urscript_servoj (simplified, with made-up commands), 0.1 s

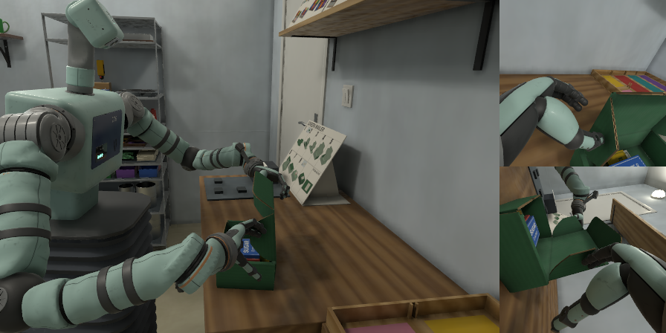R joints 14 40 8 101 123 -69 -74, 510 -272 921, 65 39 -65, 3 84 54, 81, tips 12 -10 103, 17 85 105, 3 90 105. L joints 44 35 -34 102 64 -46 82, 552 8 949, -2 -88 -47, -100 3 0, 46, tips 12 -10 104, 18 -68 106, 4 -68 105. Torso joints 230. Camera 490 -896 1276, 0 96 -27, 100 1 2
right: servoj([0.2450, 0.6961, 0.1459, 1.7680, 2.1494, -1.2107, -1.2835])
right: rq_move(0)
right: set_thumb([0.012, -0.010, 0.103])
right: set_index([0.017, 0.085, 0.105])
right: set_middle([0.003, 0.090, 0.105])
left: servoj([0.7610, 0.6108, -0.5914, 1.7789, 1.1232, -0.8020, 1.4310])
left: rq_move(111)
left: set_thumb([0.012, -0.010, 0.104])
left: set_index([0.018, -0.068, 0.106])
left: set_middle([0.004, -0.068, 0.105])
set_torso([0.230])

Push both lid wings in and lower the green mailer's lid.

right: servoj([0.2441, 0.6817, 0.1408, 1.7655, 2.1544, -1.2029, -1.2795])
right: set_thumb([0.013, -0.010, 0.103])
right: set_index([0.017, 0.082, 0.106])
left: servoj([0.8332, 0.6424, -0.6539, 1.6935, 1.3594, -0.7412, 1.2069])
left: rq_move(107)
left: set_thumb([0.013, -0.010, 0.104])
left: set_index([0.018, -0.069, 0.105])
